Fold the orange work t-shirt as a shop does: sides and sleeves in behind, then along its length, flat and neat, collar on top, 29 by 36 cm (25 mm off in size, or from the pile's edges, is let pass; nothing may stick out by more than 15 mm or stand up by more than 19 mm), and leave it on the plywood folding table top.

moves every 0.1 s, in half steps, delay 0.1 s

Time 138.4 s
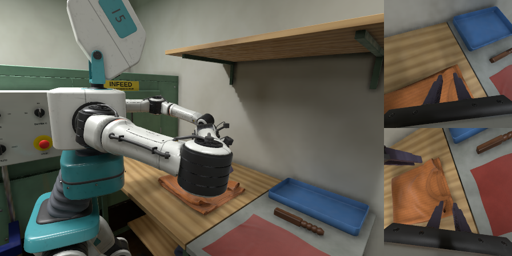C512 R517602432515592535526530408030e501536332 L542603480544590503539484409034e449530517

R513506527500516512500 L467508530506530510500
R514506529500518512500 L465508531506530510500
R513506532502518512500 L466508533506530510500
R514508533502520512504 L466508533506530510500
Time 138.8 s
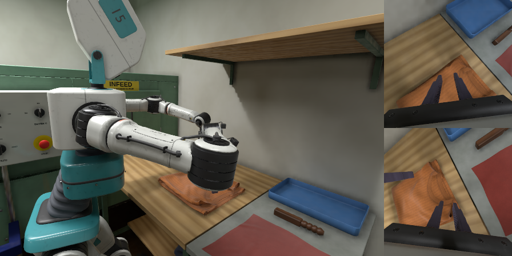C512 R520604438511594533512532406030e505537340 L534605487538593498518491402037e445530525

R514506533501520513500 L464508534506530510500
R515506535501520513500 L462510535506532510504
R516506537502520515500 L462510535507532512500
R516508537502522515497 L464508534507532512505
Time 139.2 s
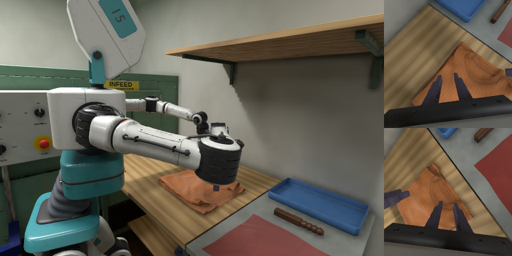C512 R523605446506594533493533406034e509539348 L526607495529595494495496400037e440531531

R515508535501522513500e513500539 L465508536506532510500
R514508538501520513500 L463508537506530510500
R515506540502522515508 L464508534508530509500
R516506537502522515500 L467506535509530511500
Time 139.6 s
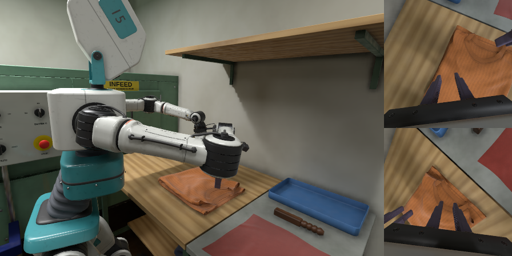C512 R527607454500595532474531409031e511540358 L517609503520598493471500404042e436531536

R516506537503522514500 L467506535507528512500
R516506537502522512500 L469506534506528510503
R516508537501520513500 L469508531505528509500
R516508537501520513500 L469508531505526509505
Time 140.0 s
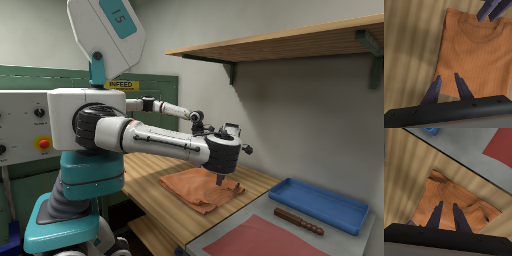C512 R530608463495594534455528415032e513542367 L510610510511599495450501413044e433531539

R515506535501520513500 L470506528505524509500
R514506533502520512500 L474504526507522508500
R513506532502518512500 L475504525507520508500
R513504532502518512500 L479504523504518507500
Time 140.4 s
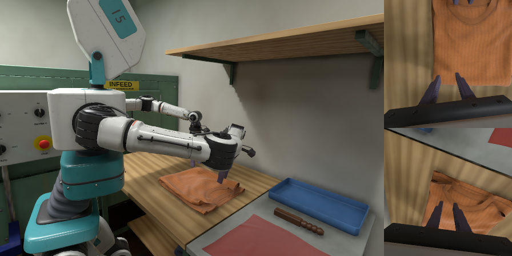C512 R533610470490593535442523422032e513544376 L504611516505600497436501423047e430531541

R513504532501518511500 L480504521503518505500
R511506528500516509504 L482504517503514505505
R510504526500514509500 L492502509502508503500
R511504524500512509500
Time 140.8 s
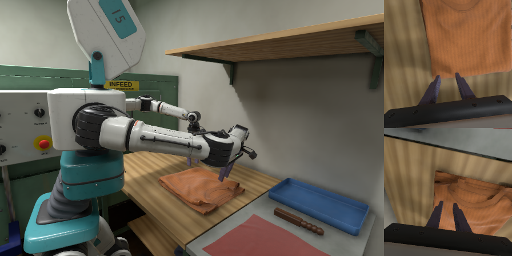C512 R536611476486592537430518431032e512545384 L500612520501600499427500432047e429531542

R510504522502512508497 L500500500
R508504518501510506500 L500502500500500500505
R505504509499506503500 L500514500500500500497
R502506503500502500500 L500526500
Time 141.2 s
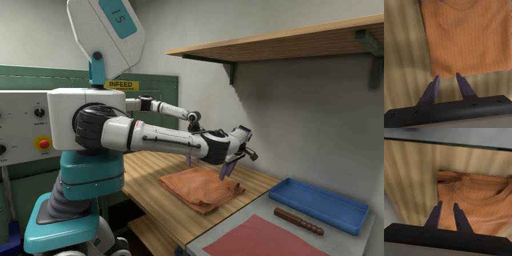C512 R538612481483591539423513437036e511546390 L500612521500600500426500433052e429531542

R500508500 L500528500
R500508500 L500526500
R502506499 L500524500
R500506500 L500522500
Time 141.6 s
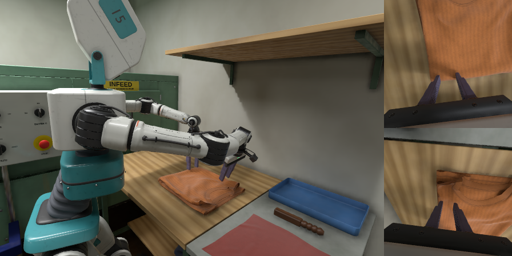C512 R538613482484591539423513438033e511546391 L499618521500600500426500433049e429534542

R500506500 L500518500
R500504500 L500516500
R500504500 L500514500
R500504500 L500510500
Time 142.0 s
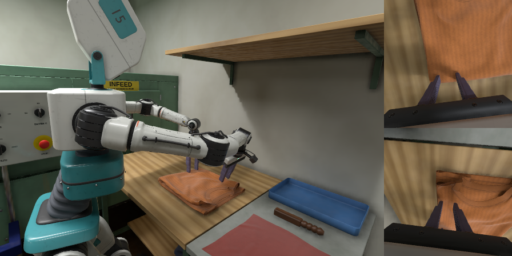C512 R538614482484591539423513438033e511547391 L500623521500600500426500433049e430536541

R500504500 L500508500
R500504500 L500510500
R500504500
hold
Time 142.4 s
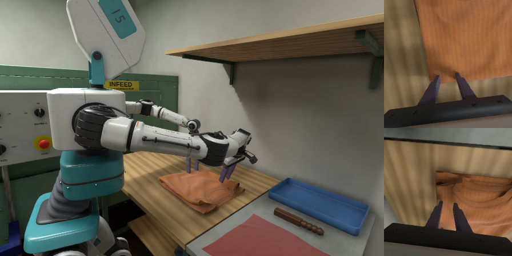C512 R538615482484591539423513438033e510547391 L500623521500600500426500433049e430537541

hold
hold
R502508496
R505514493
R507516489
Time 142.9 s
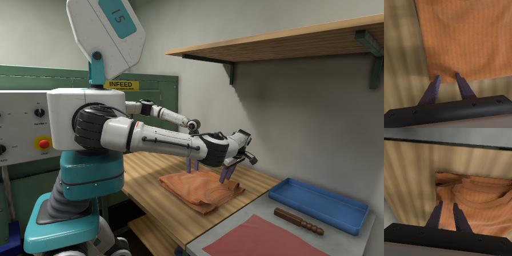C512 R538616481484591539423513438033e510548391 L500623521500600500426500433049e430537541

R507516489
R510512490
R512508489
R513506486
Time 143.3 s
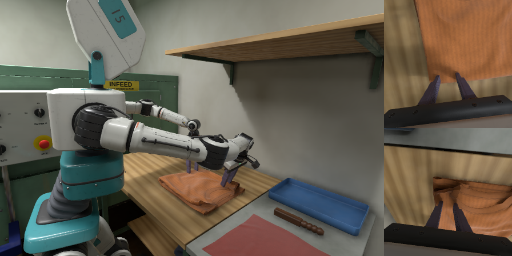C512 R540619479484591539423513438033e510549390 L500623521500600500426500433049e430537541

R514506485
R516506484
R517504481
R517504481
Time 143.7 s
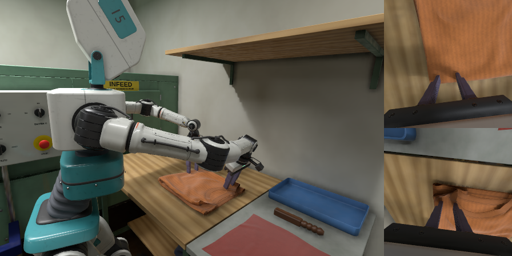C512 R543620475484591539423513438033e510550388 L500623521500600500426500433049e430537541

R517502481
R517502481
R517502481
R517502481
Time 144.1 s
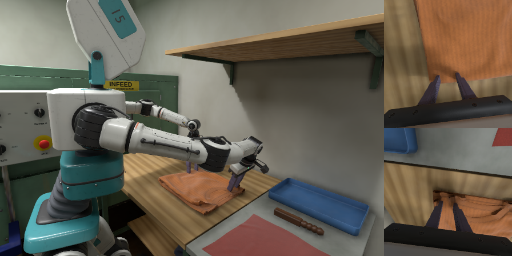C512 R547621471484591539423513438033e511550387 L500623521500600500426500433049e430537541

R517502481
R517502481
R519502480
R519500480
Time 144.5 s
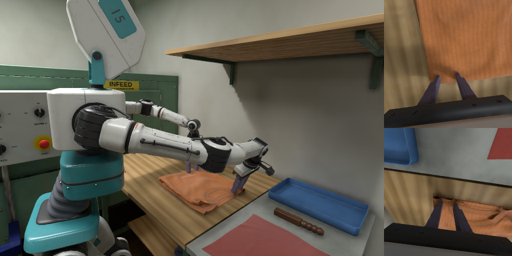C512 R550621467484591539423513438033e511549385 L500623521500600500426500433049e430537541

R519500480
R518500483
R518498483
R516496484
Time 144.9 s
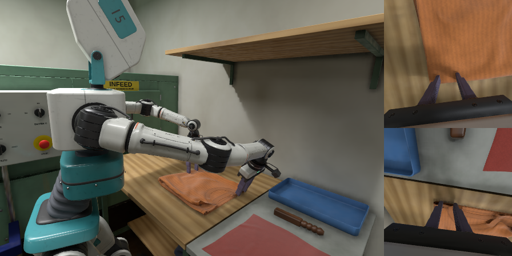C512 R555621462484591539423513438033e511549385 L500623521500600500426500433049e430537541

R514496485
R510492490
R508490491
R506486490
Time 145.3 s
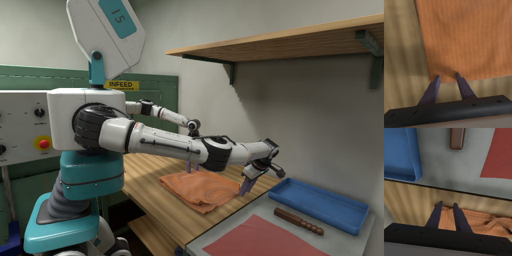C512 R557619459484591539423513438033e511548385 L500623521500600500426500433049e430537541

R504484491
R503480494
R502480495
R502480495
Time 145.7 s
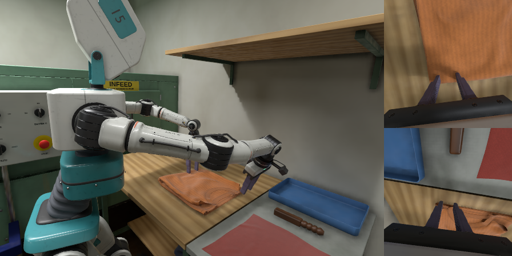C512 R558615457484591539423513438033e512546383 L500623521500600500426500433049e430537541

R500480496
R499488498
hold
hold
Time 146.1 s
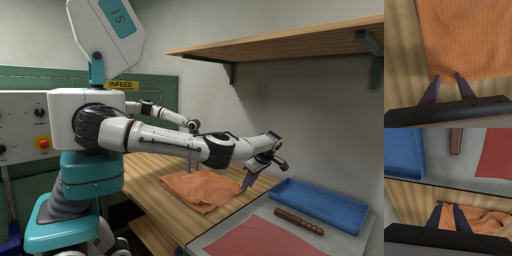C512 R558611456484591539423513438033e512545381 L500623521500600500426500433049e430537541

hold
hold
hold
R503502501
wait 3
L497508502e498494501
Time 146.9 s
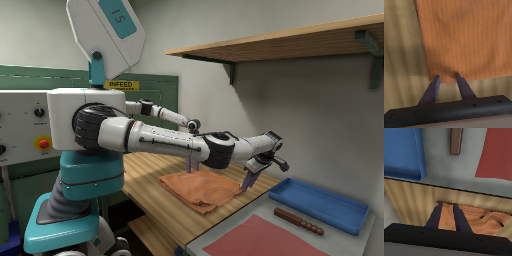C512 R558612456484591539423513438033e512545381 L500623521500600500426500433049e430537541

L492506507
L490508510
L487508514
L483506519
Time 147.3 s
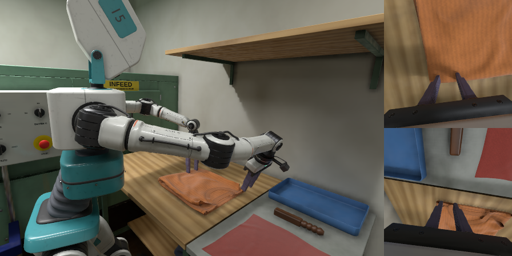C512 R558612456484591539423513438033e512544381 L499623521501600499426500433049e429536542

L481508520
L480508521
L480506521
L479508523
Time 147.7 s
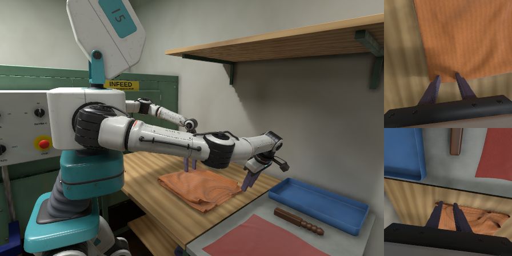C512 R558612456484591539423513438033e512544381 L496623524501600499426500433049e425535545

L477508524
L477506524
L476508527
L475508525
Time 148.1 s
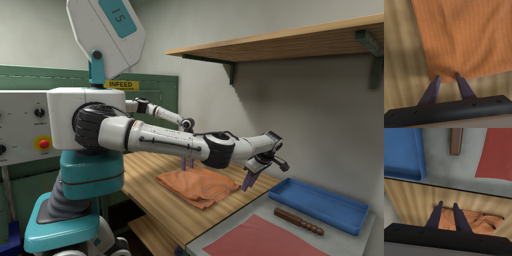C512 R558612456484591539423513438033e512544381 L492623529501600499426500433049e421535547

L476508523
L477508524
L477508524
L477508524
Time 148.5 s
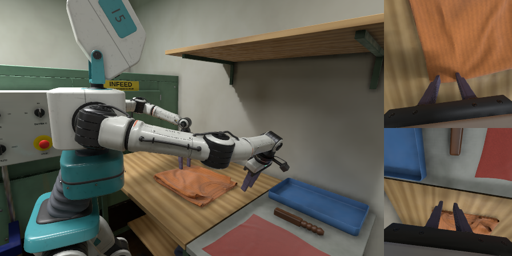C512 R558612456484591539423513438033e512544381 L488623534501600499426500433049e417535550

L478508522
L480508521
L481508520
L481508520
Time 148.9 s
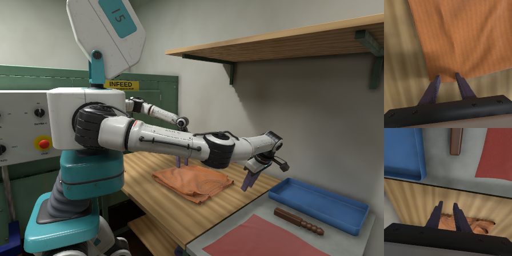C512 R558612456484591539423513438033e512544381 L484623538501600499426500433049e412534552

L484508516
L486508512
L488506511
L491504508
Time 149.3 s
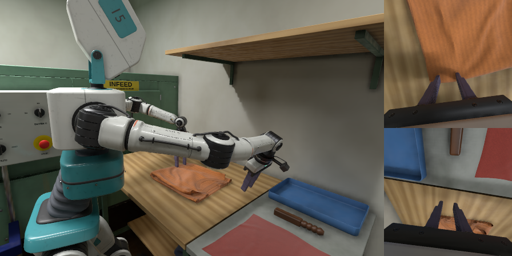C512 R558612456484591539423513438033e512544381 L481623541501600499426500433049e410534553

L493502504
L497494502
L497488502
L498478501
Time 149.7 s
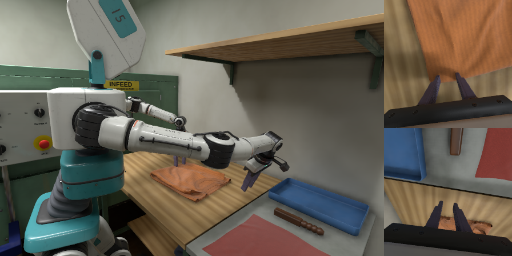C512 R558612456484591539423513438033e512544381 L480622542501600500426500433049e409534554

L500470500
L500464500
L500464500
L500476500
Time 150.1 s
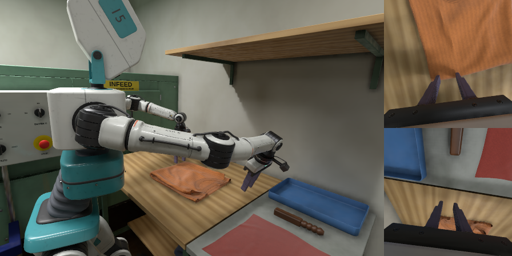C512 R558612456484591539423513438033e512544381 L480616542500600500426500433049e408531554

L500494500
hold
hold
hold
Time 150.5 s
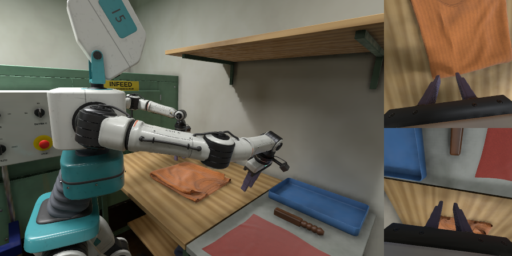C512 R558612456484591539423513438033e512544381 L480613542500600500426500433049e408530554

hold
R489498504501500502500 L491496492
R474494508 L481490479501498502500
R468492509501498502500 L474488471
R465492511499498503503 L468488468500496500500
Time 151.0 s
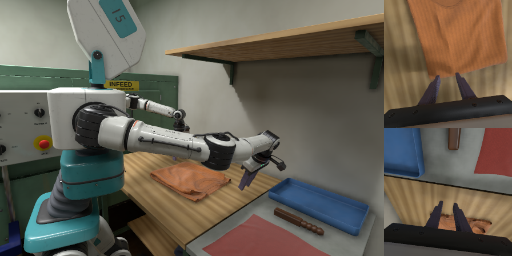C512 R555611457483590539423513438033e512545379 L477612539500600500426500432049e406530555

R459492514500498504500 L463488463500496500500e474486508
R455490514 L460488458500496500500
R452488513500498504496 L459490452500494500500
R447488516500496504495 L458494450498494501500
